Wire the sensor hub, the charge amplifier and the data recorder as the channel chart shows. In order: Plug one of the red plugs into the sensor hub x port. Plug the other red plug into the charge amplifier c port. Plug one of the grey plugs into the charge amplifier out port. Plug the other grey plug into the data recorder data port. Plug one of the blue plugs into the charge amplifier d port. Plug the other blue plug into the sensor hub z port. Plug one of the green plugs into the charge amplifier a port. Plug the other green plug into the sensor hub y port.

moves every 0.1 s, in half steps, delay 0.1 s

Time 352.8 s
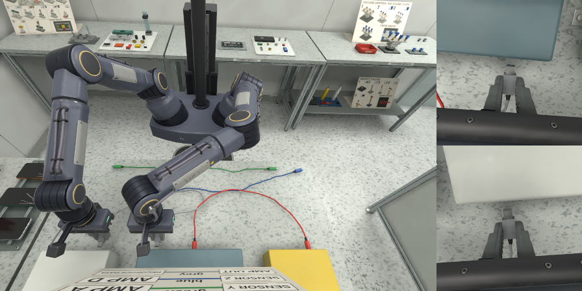C551 R418662286502599489400502498016e411569363 L459662287499599488400499497016e519601345

R501498485497502503500 L503500486
R503500480497500503500 L503500480
R503498480 L501498479497500501500
R501498479 L501498479
R503498480 L502498482
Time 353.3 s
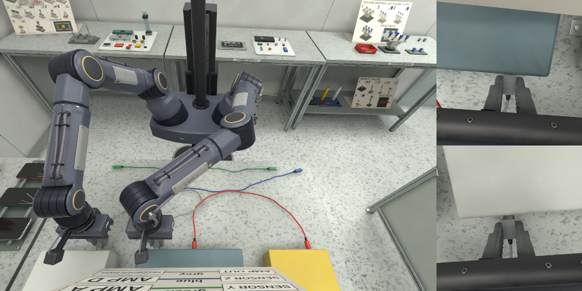C551 R418662282501599488400501498016e412571361 L459662282499599486400499498016e516603346

R501498477 L501498477
R502498475 L502498475
hold
hold
R501498498 L501498498497500501500
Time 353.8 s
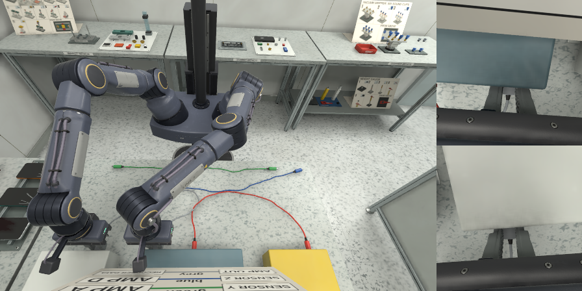C551 R418662279501599489400500498016e413575358 L460662279499599488400499498016e510606346

R501498504500500500500 L501498504500500500500
hold
R503498505 L503498505
hold
hold
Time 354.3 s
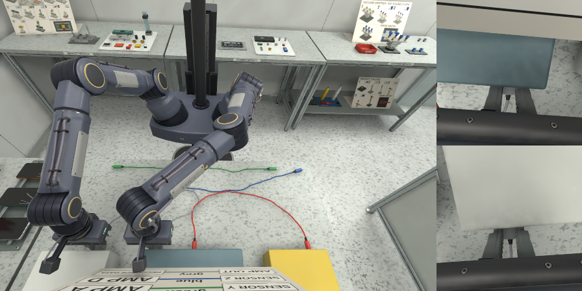C551 R418662279501599489400500498016e413574358 L460662279500599488400499498016e511605346

hold
hold
L501498504
L500498506
hold
hold
R501498504500500500512 L502498507502500501513
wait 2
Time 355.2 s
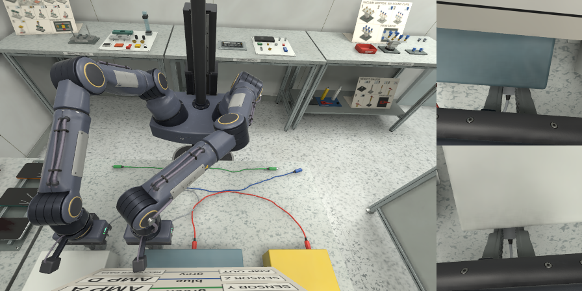C551 R418662279501599489400500498016e413573358 L460662280499599488400499498017e512605346

hold
hold
hold
R501496503500502500500 L501496504498498499500
R503480510500508500500 L505480510497490501500e514496496
R504464520498516499500 L514462520497482501500
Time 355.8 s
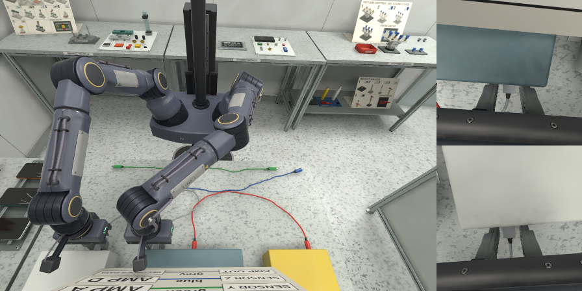C551 R418662279501599489400501498028e413573359 L459662280500599488400499498029e512604346

R510458533497524501500 L543458536498472499500
R514464545497528501500 L575464553498462499500
R517476544497532501500 L603480564500458500500
R512490538497534501500 L616492569500456500500e631454519
R512498534500534500500 L618500570500456500500e623460529
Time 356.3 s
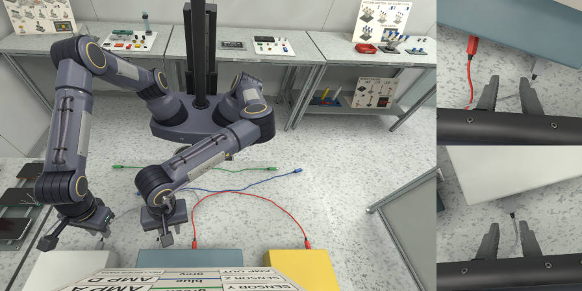C551 R420654287498599487402500519028e415563366 L473654290503599486404499472029e533594347

R512498534500534500500 L620498570500456500500e616460539
R512496532497534501500 L620498570501456498500e604458548
R511498531497534501500 L616498569501458498500e594462553
R511498531497536501500 L620500568501456498500e591460562
R511500531499534502500 L618500570501456498500e582460570
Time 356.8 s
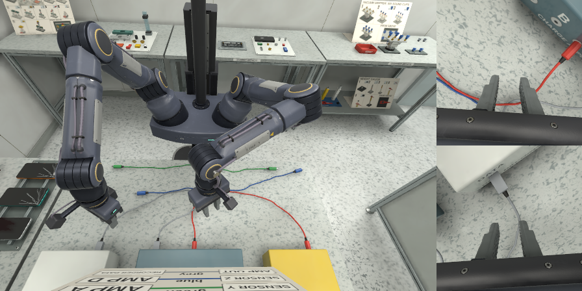C551 R423654295493599487412500548028e419558371 L502654307509599487421499438029e561583357

R511498531499534502500 L618498570501456498500e575458578
R510498533499534502500 L616498569499456497500e567458584
R510498533497534501500 L618498570499456497500e558458589
R511498531497534501500 L616498569501458498500e549460593
R511498531499534502500 L615498571501458498500e537458595
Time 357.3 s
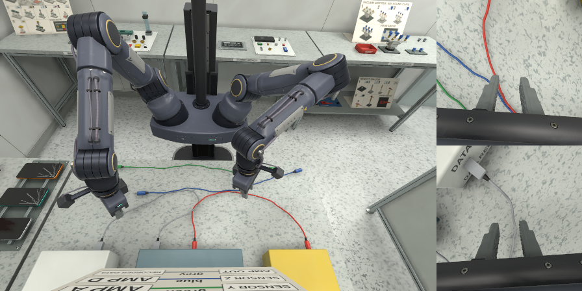C551 R426654303488599489431500572028e424554375 L532654323515598490450499413029e580572378

R511498531499534502500e516492510 L613500570501458498500e525460595
R510500533499534502500e515492511 L615498571501456498500e514458596
R509500535499534504500e517492512 L615498571501456498500e502460594
R512500540499534502500e521490513 L612498568501458498500e491462583
R514504545499534502500e521490518 L612502568501458496500e486466573
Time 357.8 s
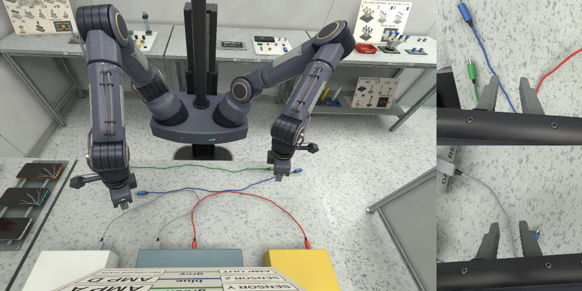C551 R429654311483598492456500590028e429551379 L562654341518598497486499401029e586560403

R519510555499534502500 L602510562501456496500e488476555
R522518565501532503500 L583518554501458498500e495490532
R519520555501528503500 L557520538501464498500
R511518537499522502500 L537516527501472498500
R506510521 L517510512501484498500
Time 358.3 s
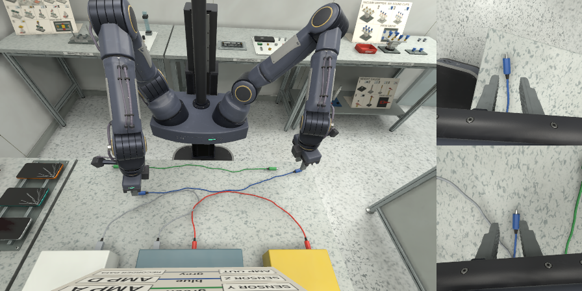C551 R434657324480598497483499599028e435548383 L586658355519598505523500403029e584555416

R501502511500504500500 L504502506
R499500504
R497500501
hold
hold
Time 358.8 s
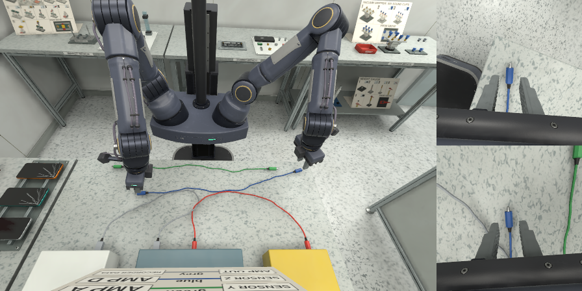C551 R435659326479598498489499599028e436548384 L588659356520598506530500404029e584556416

L498498499
R496500501 L496498499
L496498499
hold
hold
R499514504 L499514502500498500500
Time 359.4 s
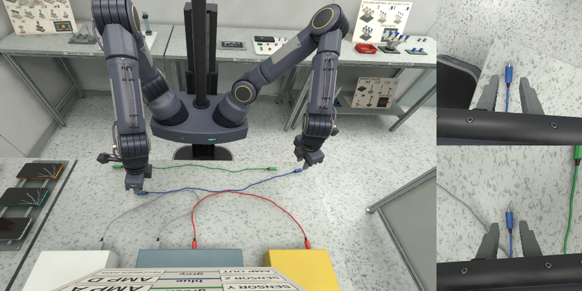C551 R435659326479598498489499599028e436548384 L588659356520598506529500404029e584556415

R499532504500502500500 L499532502498496499500
R499548502498504499500 L499548502498496499500
R500552500 L499552502500496500500
R499546504 L497546503
R499532504 L497530501e520524486
